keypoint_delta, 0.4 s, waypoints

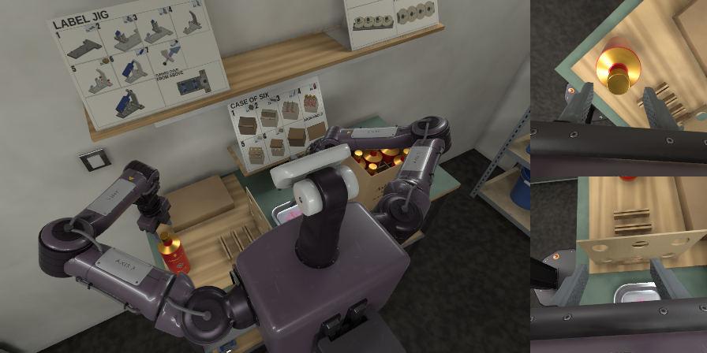R 37 955 756, -60 74 -31, -45 0 89, 76. L -379 931 600, 0 100 0, 31 0 95, 61. Base. Camera 1214, -3 75 67, 100 4 0

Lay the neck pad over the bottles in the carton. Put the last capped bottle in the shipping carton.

R512592505445417474445416475 L500504501500499499501499499 B500500500
